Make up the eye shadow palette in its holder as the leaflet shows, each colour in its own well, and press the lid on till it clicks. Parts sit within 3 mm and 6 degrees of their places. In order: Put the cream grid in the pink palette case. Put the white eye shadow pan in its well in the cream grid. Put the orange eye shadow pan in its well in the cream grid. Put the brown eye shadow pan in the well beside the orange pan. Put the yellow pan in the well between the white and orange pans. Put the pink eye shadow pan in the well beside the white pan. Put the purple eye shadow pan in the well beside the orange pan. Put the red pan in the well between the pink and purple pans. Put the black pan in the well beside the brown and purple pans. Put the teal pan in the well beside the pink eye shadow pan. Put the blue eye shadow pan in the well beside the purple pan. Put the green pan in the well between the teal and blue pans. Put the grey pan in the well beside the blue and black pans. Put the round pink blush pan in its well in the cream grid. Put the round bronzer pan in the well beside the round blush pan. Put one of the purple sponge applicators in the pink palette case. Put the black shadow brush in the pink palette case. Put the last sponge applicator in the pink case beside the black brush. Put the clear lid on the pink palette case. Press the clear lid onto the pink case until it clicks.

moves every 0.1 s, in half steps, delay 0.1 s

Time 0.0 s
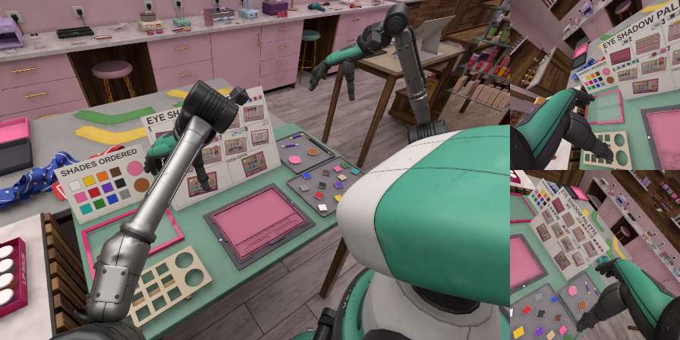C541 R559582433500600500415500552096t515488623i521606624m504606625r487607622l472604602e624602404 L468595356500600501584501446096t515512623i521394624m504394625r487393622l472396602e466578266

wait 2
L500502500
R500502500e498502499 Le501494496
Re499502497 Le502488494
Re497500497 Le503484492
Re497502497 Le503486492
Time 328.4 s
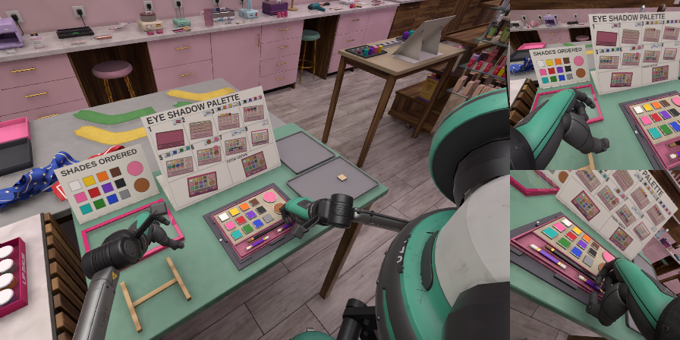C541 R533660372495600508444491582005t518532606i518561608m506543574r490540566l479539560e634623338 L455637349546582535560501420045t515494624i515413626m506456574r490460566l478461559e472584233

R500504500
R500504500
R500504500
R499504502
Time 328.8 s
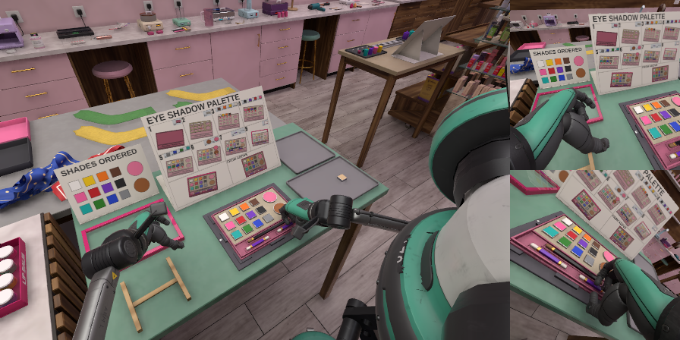C541 R533661372496600508444491582005t518532606i518561608m506543574r490540566l479539560e634623338 L455637349546582535560501420045t515494624i515413626m506456574r490460566l478461559e472584233

R499504502
R500500500
Ri499501501
hold
Ri499501501
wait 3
Ri499501501
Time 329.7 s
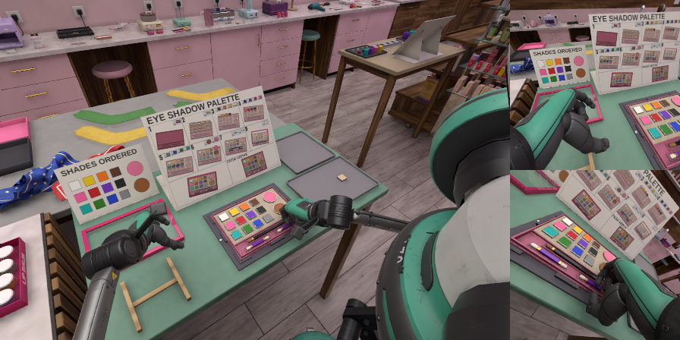C541 R533661372495600508444491582005t518532606i518561608m506543574r490540566l479539560e634623338 L455637349546582535560501420045t515494624i515413626m506456574r490460566l478461559e472584233

hold
hold
R499502502i499502501
hold
R498502499
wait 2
R498502499
hold
R496502499
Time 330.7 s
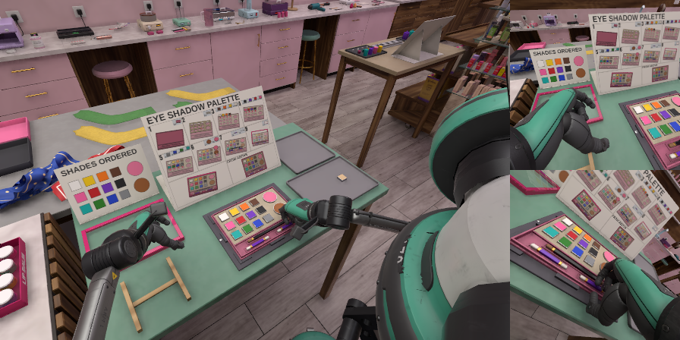C541 R533661372495600508444491582005t518532606i518562608m506544574r490540566l479539560e633623338 L455637349546582535560501420045t515494624i515413626m506456574r490460566l478461559e472584233

hold
hold
Ri500500501
hold
Ri500499500
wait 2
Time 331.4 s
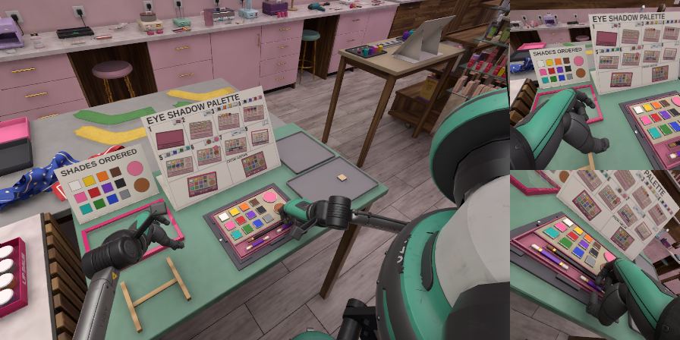C541 R532661372495600508444491582006t518532606i518562608m506544574r490540566l479539560e633623338 L455637349546582535560501420045t515494624i515413626m506456574r490460566l478461559e472584233

R500494500
R503488499
R503480499
R500474500t500497500i500503499
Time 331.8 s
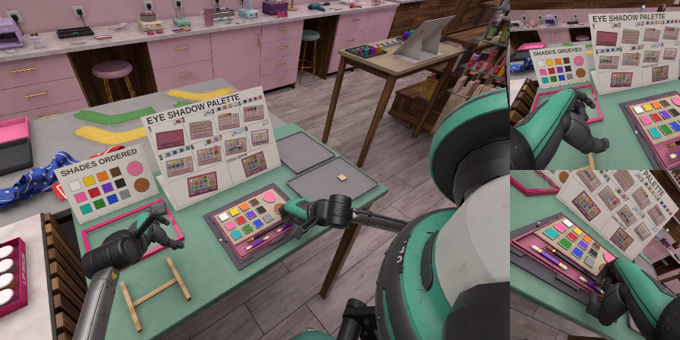C541 R532660372496600508444491582005t518532606i518562608m506543574r490540566l479539560e633623338 L455637349546582535560501420045t515494624i515413626m506456574r490460566l478461559e472584233

R499470508498500499500t499494500i499505499
R500470517496500499500t500498500i500502500
R501470526495500496500t499494500i499506500
R500470530493500495500t500497500i500503500
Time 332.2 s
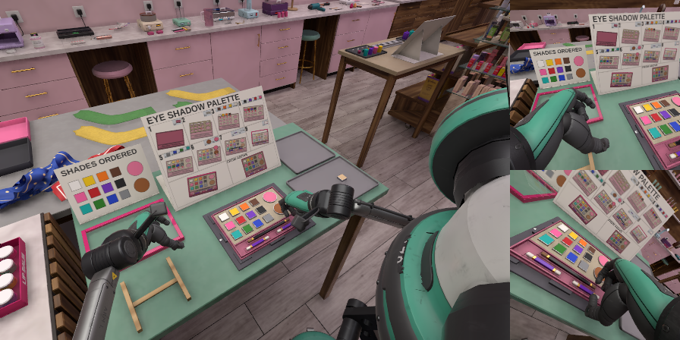C541 R533654374496600506444493583011t517528606i518566608m506544574r490540566l479539560e632624339 L455637349546582535560501420045t515494624i515413626m506456574r490460566l478461559e472584233

R501472528493500495500t499492501i499508500
R501478526495500496500t500497500i500502500
R501482522497500497500t499494500i499506500
R500486517496500499500t500498500i500502500
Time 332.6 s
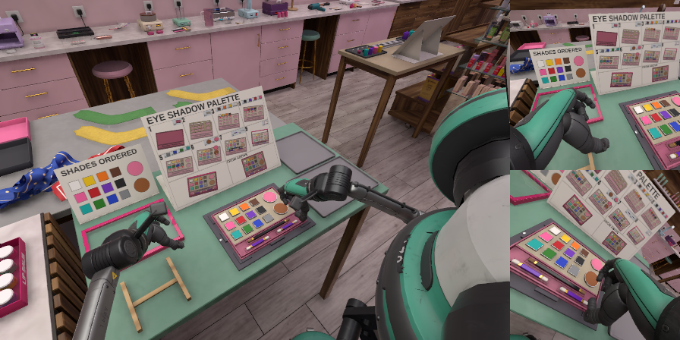C541 R533649379499600502444498583021t517522607i517572608m506544574r490540566l479539560e628625343 L455637349546582535560501420045t515494624i515413626m506456574r490460566l478461559e472584233

R500488511t499493502i499507502
R502492507498500499500t498489510i498511510
R501494504t499487514i499510513
Rt499492511
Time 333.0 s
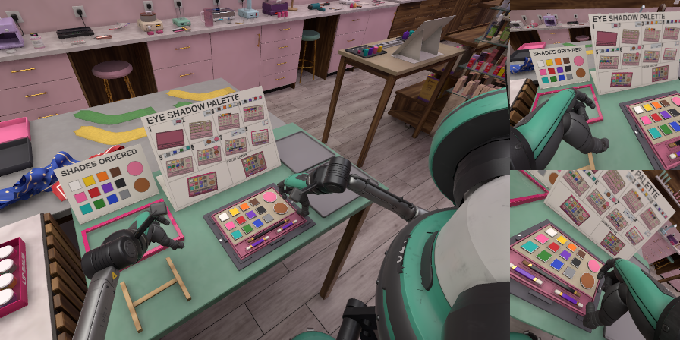C541 R533647381500600500444500583036t515512613i515583615m506544574r490540566l479539560e626625344 L455637349546582535560501420045t515494624i515413626m506456574r490460566l478461559e472584233

Rt498497505i500503505
Rt499500501
Ri500502501
Rt501499500
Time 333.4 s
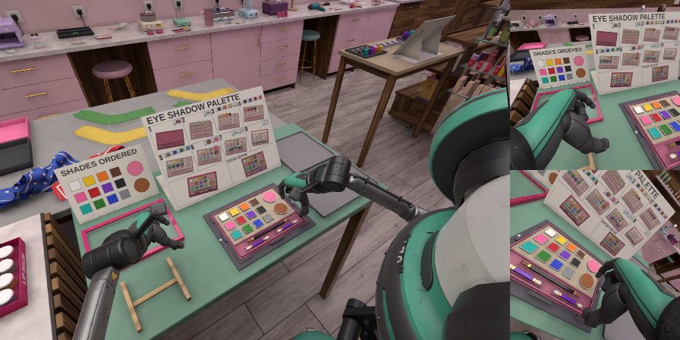C541 R533647382500600500444500583044t514507621i515588622m506544574r490540566l479539560e626625345 L455637349546582535560501420045t515494624i515413626m506456574r490460566l478461559e472584233

hold
hold
B501503496
Rt499499500 B504510482
B509520464
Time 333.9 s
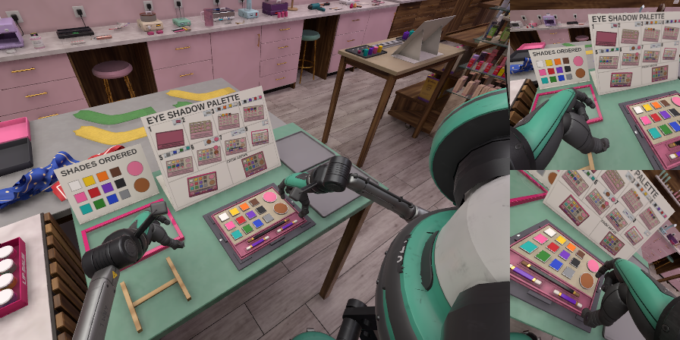C541 R533647382500600500444500583045t515506621i515588622m506544574r490540566l479539560e626625344 L455637350546582535560501420045t515494624i515413626m506456574r490460566l478461559e472584233

R495500496t499500500 B514528449
Rt501500500 B518534439
Rt501500500 B519536435
B517535437
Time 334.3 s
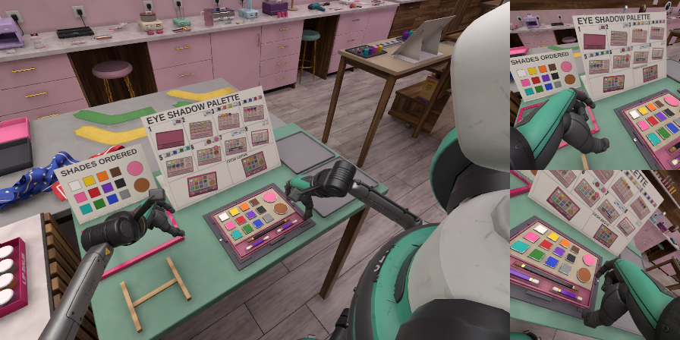C541 R537647379500600500458499591045t514505621i515588622m506544574r490540566l479539560e623625331 L454637360551582528547501412045t515494624i515413626m506456574r490460566l478461559e456584241

B514529447
B510520463
B505510482
hold
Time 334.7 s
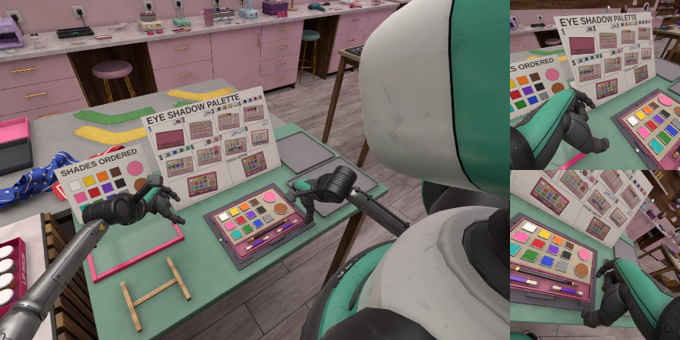C541 R539647378500600501469500595045t515505621i515588622m506544574r490540566l479539560e618625316 L455637368554581521535501406045t515494624i515413626m506456574r490460566l478461559e439584253

hold
hold
hold
hold
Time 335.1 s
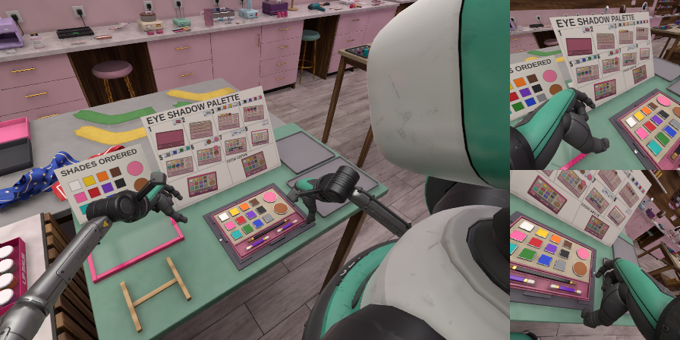C541 R540647378500600500470500596045t515505621i515588622m506544574r490540566l479539560e618625315 L456637369554582520534501406045t515494624i515413626m506456574r490460566l478461559e438584254

hold
hold
hold
R494498500 L497498497499500502500
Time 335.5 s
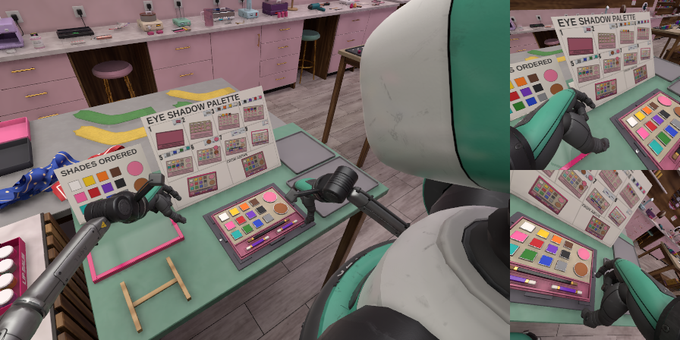C541 R539647378500600500470500595045t515505621i515588622m506544574r490540566l479539560e618625315 L455637369554582520534501406045t515494624i515413626m506456574r490460566l478461559e438584253

R484498498500498500500t500500501 L488500493499498504500
R474498497500496500500 L480500491498496506500
R467498497500496500500t500499501i500501501 L477502487495496507500
R458496498500496500500 L474500484495496509500
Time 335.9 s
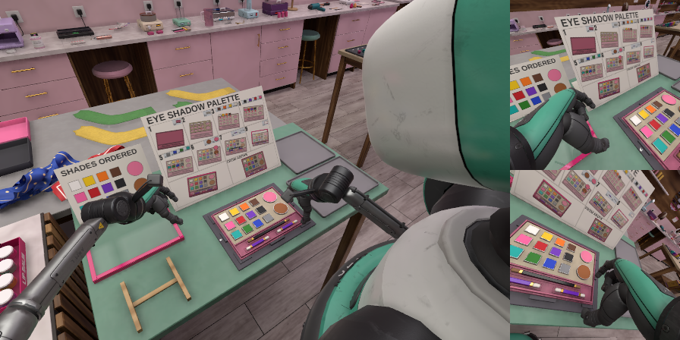C541 R536647377500600500469500595045t515505622i515588623m506544574r490540566l479539560e616626316 L453637368551583520536501407045t515494624i515413626m506456574r490460566l478461559e438583252

R449498494500494500500t500499501 L469500480494494511500t500501500i500499500
R439496493500492500500 L461498478493492512500
R432496493500490500500i500500501 L456500474493492514500
R426494493500490500500 L451502470492492516500
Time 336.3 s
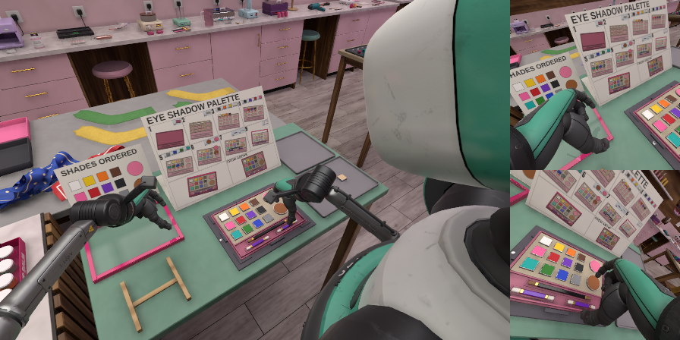C541 R524646376500600500464500593047t515504623i515589623m506544574r490540566l479539560e607629320 L445637363544588519540500409046t515495624i515412626m506456574r490460566l478461559e436580250

R422492493500490500500t500500501 L446502466491490518500t500501500i500499500
R421494490499490502500i500500501e440502530 L446502468491490518500
R420498486499490502500t500499501i500501501e452494544 L447502470489490517500t500501500i500499500
R421500489499490502500e453490549 L447502470489490517500
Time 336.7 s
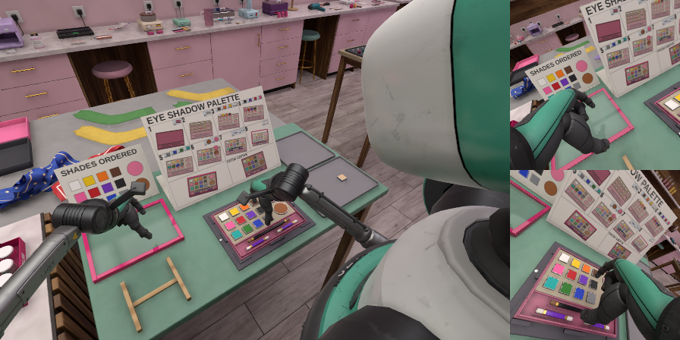C541 R508645374500600500458500591048t515504624i515590625m506544574r490540566l479539560e594630325 L434638357531594516547500412047t515495624i515411626m506456574r490460566l478461559e435577245

R422500493502490501500e452486551 L447500470491490518500t500501500i500499500
R420502497500492500500e447484547 L448502468491492518500
R420502497499494502500e448478549 L447502470491492518500
R420502499499494502500e448472551 L447506470490492516500
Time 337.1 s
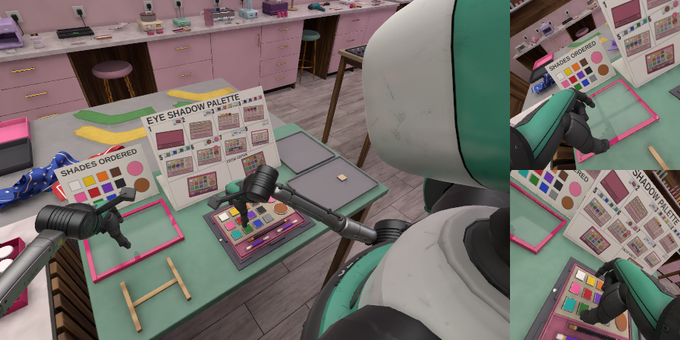C541 R492646373501600500452500588049t515503624i515591625m506544574r490540566l479539560e583627336 L423639350518598511552500415048t515496624i515410626m506456574r490460566l478461559e434575242

R419504501499494502500e447466553 L448510473491494514500
R420506503499494502500e444462550 L447514477493496512500
R422506504499494502500e445462542 L446518478494498511500
R425506501499494502500e442468524 L447520477495500509500
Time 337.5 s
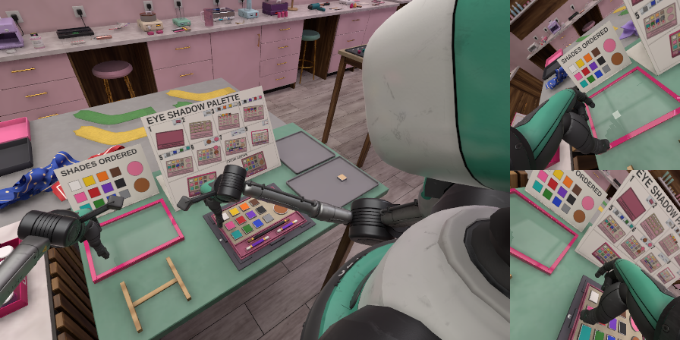C541 R475647373501600500449500586049t515503624i515591625m506544574r490540566l479539560e572620346 L411641345508599506556501417048t515496624i515410626m506456574r490460566l478461559e434574240

R426504499499494502500 L451520478495500509500
R430504498499494502500 L454520479495500509500
R436504500 L460518481495500507500
R448510503501496503500 L469520485496500505500
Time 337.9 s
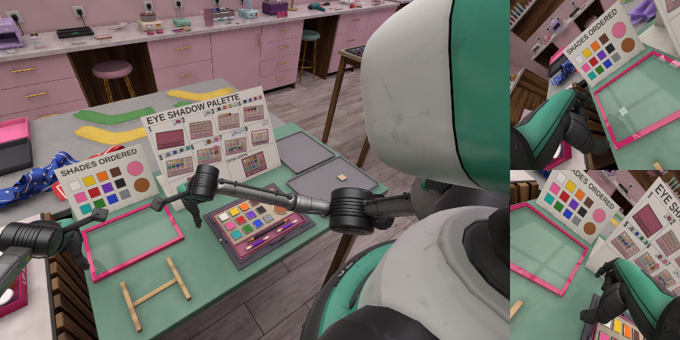C541 R460648373501600500445500584049t515503624i515591625m506544574r490540566l479539560e559614349 L401646340502600502556500417048t515496624i515410626m506456574r490460566l478461559e434574240

R461516503 L479522493
R476524506 L491526497499500502500
R487528508 L499528497499500502500
R495528509500500500500 L501526498
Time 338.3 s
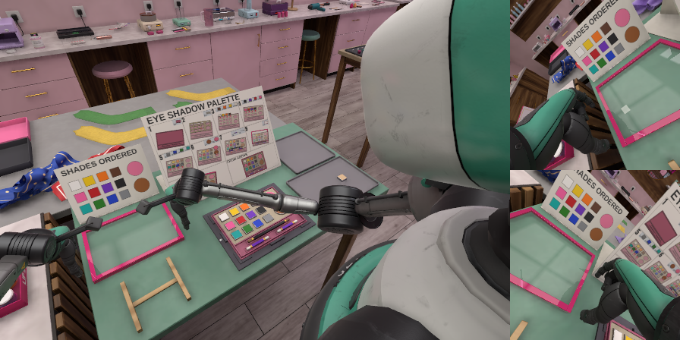C541 R453652374500600500444500583049t515503624i515591625m506544574r490540566l479539560e552611347 L397651338501600501556500417048t515496624i515410626m506456574r490460566l478461559e434576241

R496524505 L502520501
R498518506 L502514501
R501514504 L502510501
L500504500
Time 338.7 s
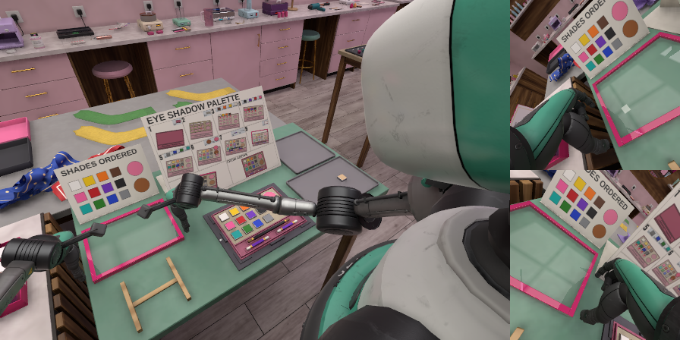C541 R452656375500600500444500583049t515503624i515591625m506544574r490540566l479539560e551611346 L397655338500600501556500417048t515496624i515410626m506456574r490460566l478461559e435578242

hold
hold
R500500500
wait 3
L502502501
R498502499 L504504501
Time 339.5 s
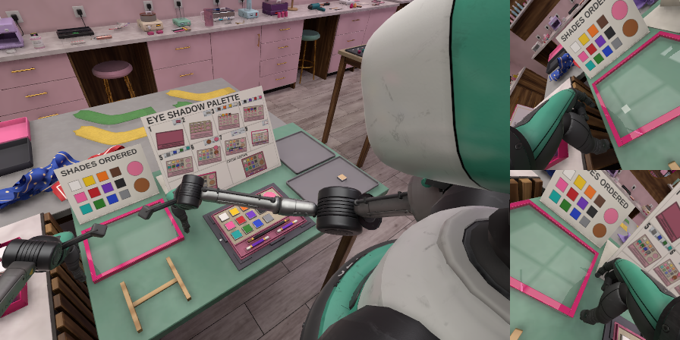C541 R452657376500600500444500583049t515503624i515591625m506544574r490540566l479539560e551611346 L397655338500600501556500417048t515496624i515410626m506456574r490460566l478461559e435578242

R496504499 L506506502
R494504498500498500500 L504508501
R497504497 L504508501
R497504497 L504508501
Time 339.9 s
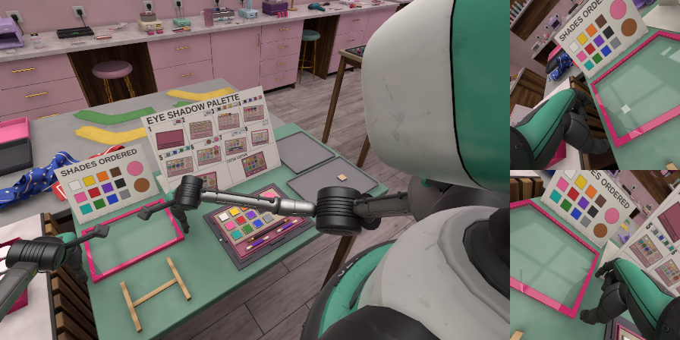C541 R451658376500600500444500583049t515503624i515591625m506544574r490540566l479539560e550611345 L398657339500600501556500417048t515496624i515410626m506456574r490460566l478461559e435579243

R497506497 L504508501
R497506497e498494506 L502508501
R499506497e500492511 L502508501
R500506500e500492511 L502508501
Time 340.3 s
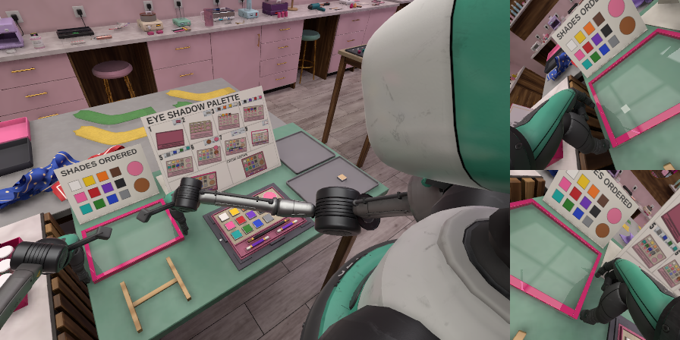C541 R450659375500600500443500582049t515503624i515591625m506544574r490540566l479539560e550610345 L398658339500600501556500417048t515496624i515410626m506456574r490460566l478461559e435579243

R500506500e499494508 L502508501
hold
hold
hold
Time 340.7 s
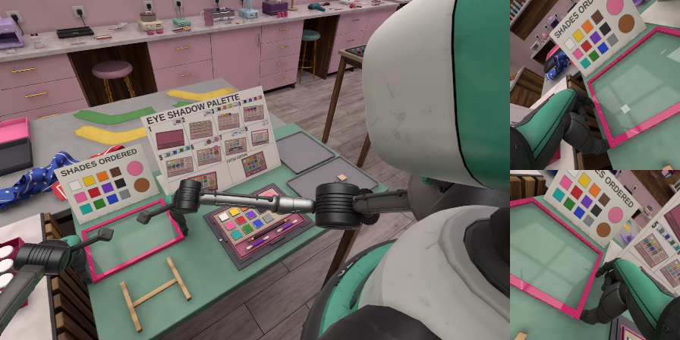C541 R450660375500600500443500582049t515503624i515591625m506544574r490540566l479539560e550609347 L399660339500600501556500417048t515496624i515410626m506456574r490460566l478461559e436580244

hold
hold
L502500501
R500502500 L503502503
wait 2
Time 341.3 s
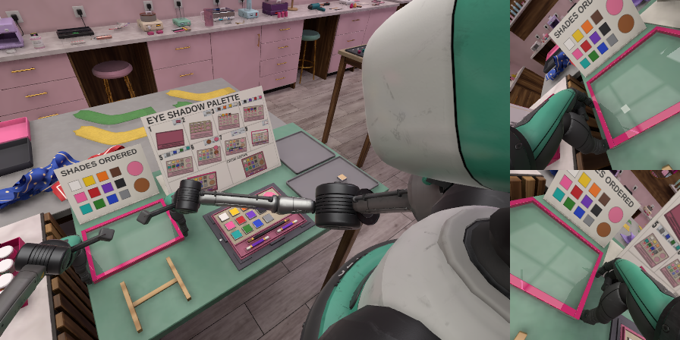C541 R450661375500600500443500582049t515503624i515591625m506544574r490540566l479539560e550609347 L399660339500600501556500417048t514496624i515410626m506456574r490460566l478461559e436580244

hold
R499498497 L502500501
R497498497 L504500501
R495500496 L505500504t501500500
R495500496t501500500 L507500505
R495498496t502500500 L507500505t502501500
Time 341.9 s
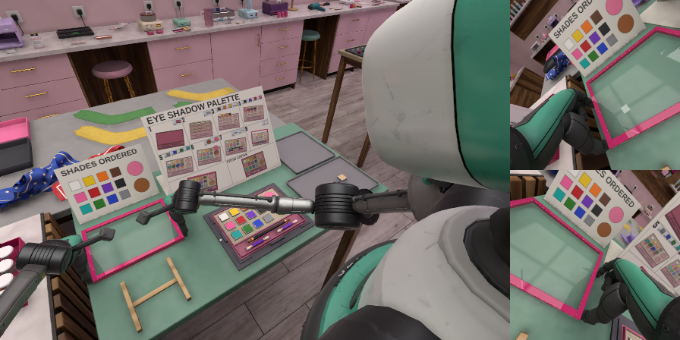C541 R450661375500600500443500582049t514503624i514591625m506544574r490540566l479539560e549609347 L399660339500600501556500417048t514496624i514410626m506456574r490460566l478461559e436580244

Lt503500500
R495498496t504500500
Ri502499500 L507500505t504501500i502500499
Rt505501500 Lt505501500
hold
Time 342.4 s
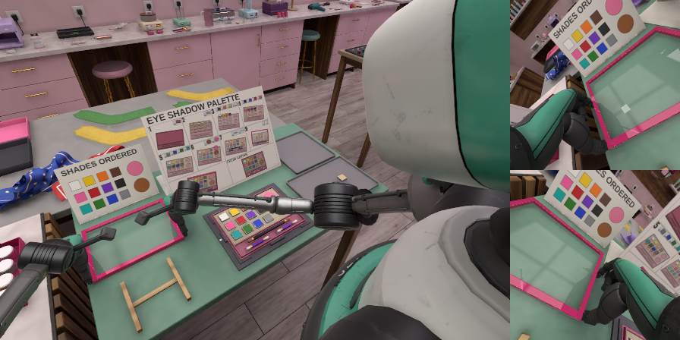C541 R450661375500600501444500583049t513503624i514590625m506544574r490540566l479539560e549609347 L399660340500600500556500417048t513496624i514410625m506456574r490460566l478461559e436580244

R495498496t506501500i503500501 Li503499501
Lt506501501
hold
Rt506501500 L508500507
Rt507501500 Lt507501500
Rt507501501i503500500 L507500505t503498500i501504500
Lt502494500i501508500m500500498r500500498l501500498
Rt507501501 Lt502491500i501510500m500500497r500500497
Lt502493500i501506501m500500497r500500497l501500497
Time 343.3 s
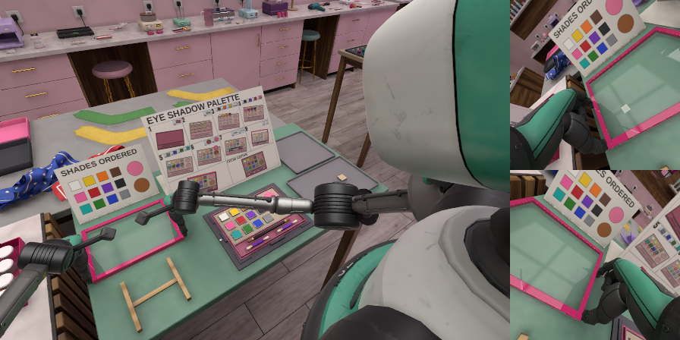C541 R450661375501600501444500583049t514503624i515590625m506544574r490540566l479539560e549609347 L399660339500600500556500417046t513495624i514412625m506456573r490460565l479461558e436580244

Rt507501500 Lt503497500i502503501m500500497r500500497
Lt503500500i502501500m500500497r500500497l500500498
Lt503501500i502500500r500499498l500499499
R496496494 L507498505t503502500i502499500r500499500
R496494494 L507496505m500500501r500499502l500500501
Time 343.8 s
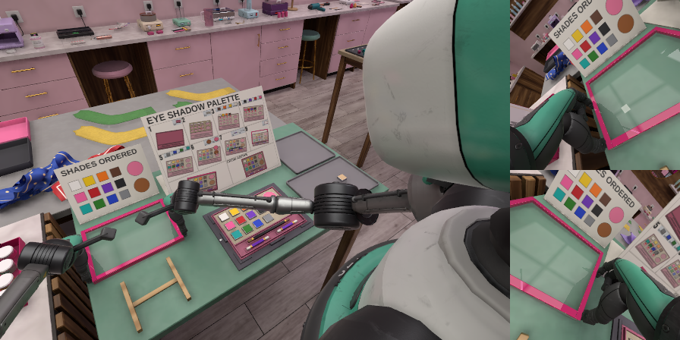C541 R450661375501600501443500582049t515503624i515590625m506544574r490540566l479539560e549609347 L399660339500600500556500417044t512493624i513412625m506456569r490459561l479460555e436580244

R495492496t507501500 L506492506m500500502r500500502l500500502
R495488496 L506490506t503502500m500500503r500500502
R495486496 L507486505i502499500
R496482494 L507484505m500500502r500500501l500501501
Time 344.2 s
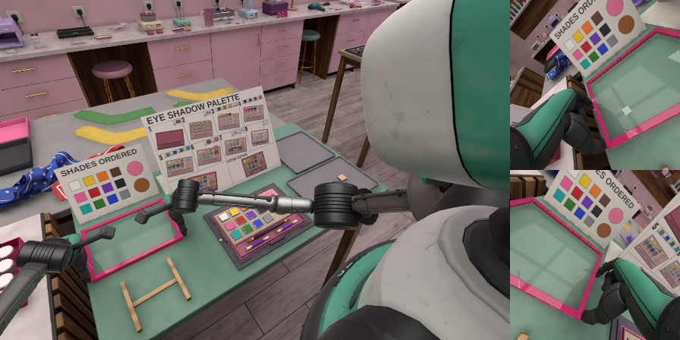C541 R450659375501600501443500582049t515503624i516590625m506544574r490540566l479539560e549609347 L399659340500600500556500417045t512494624i513412625m506456571r490459563l479460557e436580244

R496480494i501500500 L507482505
R496480492 L509482503r500500501
R499480491 L510482502l500500501
R500482489 L511482500
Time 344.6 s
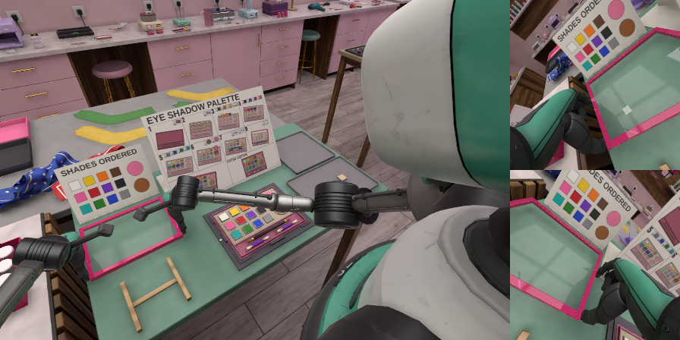C541 R450656374501600501443500582049t515503624i516590625m506544574r490540566l479539560e549608347 L399656339500600500556500417045t512494624i513411625m506456572r490459564l479461558e435579243

R500484489i501500500 L511482500m500500501
R500486489t506502501 L511484500
R500488489 L513488500
R499490491 L511492500
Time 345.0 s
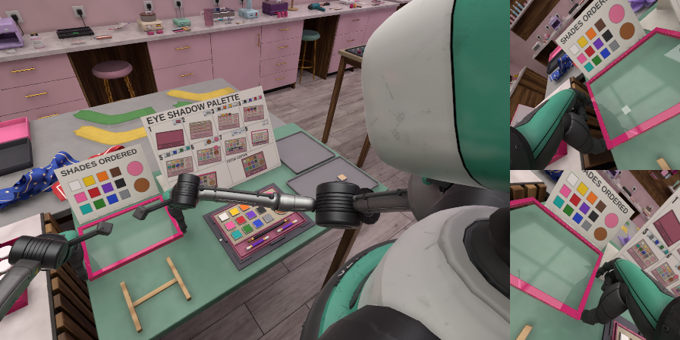C541 R451654373501600501443500582049t515503624i515590625m506544574r490540566l479539560e550609348 L400654338500600500556500417045t512494624i513411625m506456573r490459564l479461559e435577241

R496492492i501500500
hold
Rt503500500i500499500
Rt501504500i500494500m500500498r500500499l500500499
Rt500506500i500492500m500500497r500500497l501500497
Rm500500497
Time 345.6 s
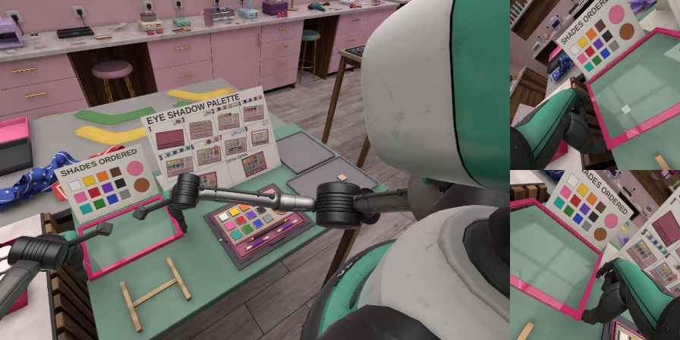C541 R451653373501600500443500582047t513504625i514588625m506544573r490540566l478539559e550609348 L401653337500600500556500417045t512494624i513411625m506456573r490459564l479461559e435577240

Ri501497501m500500497r500500497l501500497
Rt503502500i502500500m500500497r500500497l500500498
R498496495t503500500i502501500m500500497r500501498l500501498 L507496505
R499496491t503499500i502501500m500500499l500501500 L510496502
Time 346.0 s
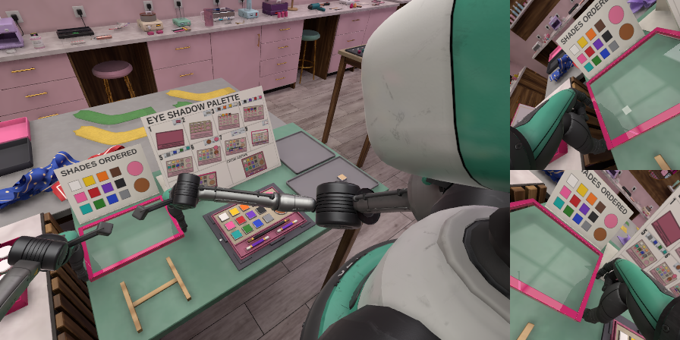C541 R451653373501600501444500583044t512506624i514587625m506544569r490540562l479539556e550609348 L401653337500600500556500417045t512494624i514411625m506456573r490459564l479461559e435577240

R501496485t503499500m500500501r500500501l500500501 L513496498
R502496482t503499500i502501500m500500502r500500502 L515496493
R506494479t503498500m500500503l500499502 L519494490
R509494476r500500502 L522494487
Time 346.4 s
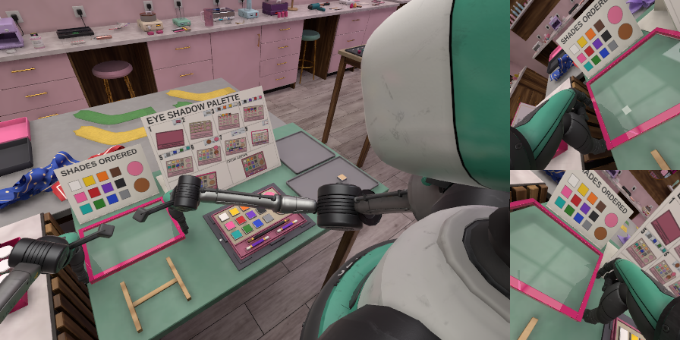C541 R452653371501600500444500583045t512505624i514588625m506544570r490541563l479540556e551610347 L402653336500600500556500417045t512494624i513411625m506456573r490459564l479461559e435577238

R513494471 L525494484
R516494467m500500501l500500501 L528494480
R519492466r500500501 L531494479
R523494466i501501500m500500501 L536494477
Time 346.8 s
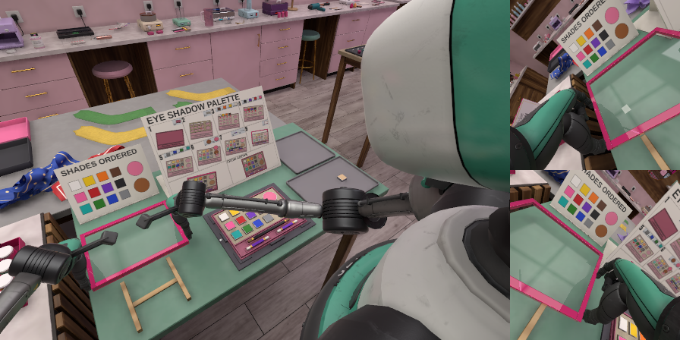C541 R455653367501600501444500583046t512505624i514588625m506544572r490541564l479539558e554612347 L405653332500600500556500417045t511494624i513411625m506456573r490459564l479461559e435576233

R527494467 L540494478
R529494468 L544494480
R532492471 L545494482
R535494474i502501501 L545494487
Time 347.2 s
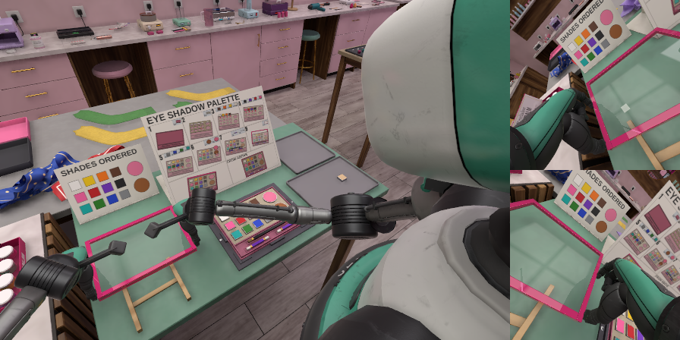C541 R462652360500600501444500583046t511505624i513588625m506544573r490541565l478539558e560616346 L413652325500600500556500417046t511494624i513411625m506456573r490459564l479461559e435575227

R537494479 L546494491
R538496484 L547494494
R539496491 L548494496
R542496496 L547496500
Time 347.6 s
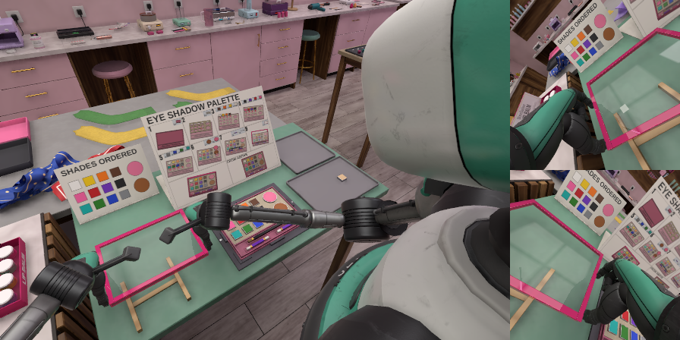C541 R470652357500600501444500583046t511505624i513589626m506544573r490541565l478539558e567619346 L421651323500600500556500417046t511494624i513411625m506456573r490459564l479461559e436574222

R544496501 L545496504
R545498504 L545498506
R544496507 L543498509
R545498512 L541498510
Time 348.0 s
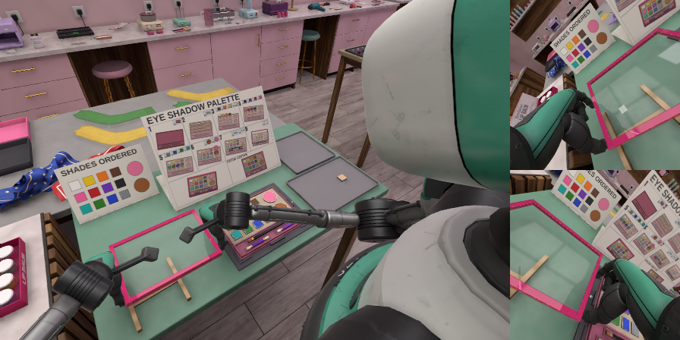C541 R480651358500600500443500582046t513505624i514589626m506544573r490541565l478539558e576621347 L429651323500600500556500417046t513494624i514411625m506456573r490459564l479461559e436575222

R544498514t502500500i501500500 L540496512
R546500514 L538498512r500501501
R544498518t501499500i501501500m500500502r500500501l500500501 L538500514t501502500i500499500m500500501l500500501
R543500517i500502500 L537500515r500500501
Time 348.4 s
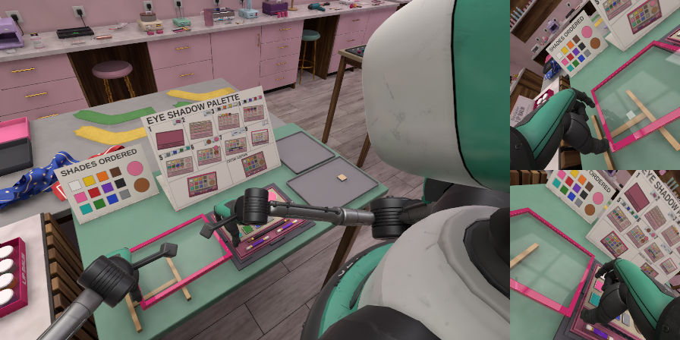C541 R488651360500600500443500582047t515504624i515589626m506544573r490541565l478539558e585621349 L436651325500600501556500417047t515495624i515411625m506456573r490459565l479461559e436577224

R491500495m500500501 L492498497
R474500489
hold
hold
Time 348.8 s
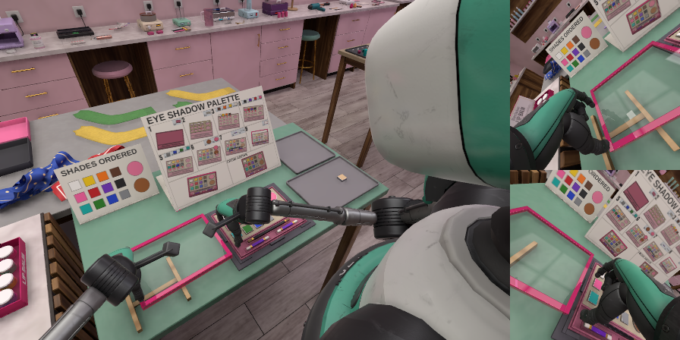C541 R489651361500600500443500582048t515504624i515590626m506544574r490541566l478539559e586621349 L437651325500600501556500417049t515497624i515410625m506456574r490460566l479461560e436577224

L502500501
R504500501
hold
hold
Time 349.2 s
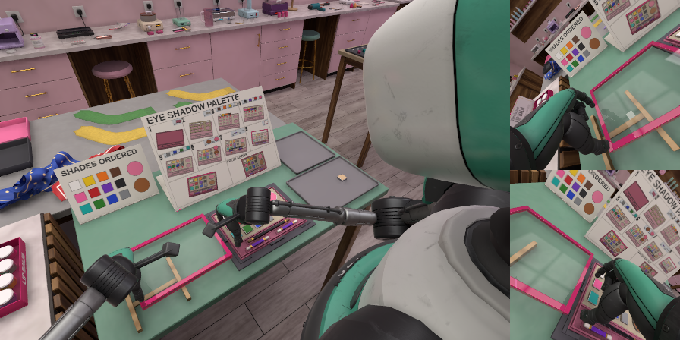C541 R489651361500600500443500582048t515504624i515590626m506544574r490541566l478539559e586621349 L437651325500600501556500417049t515497624i515410625m506456574r490460566l479461560e436577224

hold
hold
hold
hold
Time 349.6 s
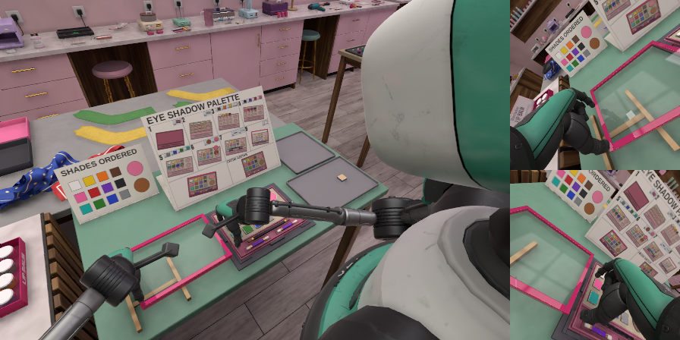C541 R489651361500600500443500582048t515504624i515590626m506544574r490541566l478539559e586621349 L437651325500600501556500417049t515497624i515410625m506456574r490460566l479461560e436577224

hold
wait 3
Rt500498500i500503500
Rt500493501i500508500
Rt500489500i500511499
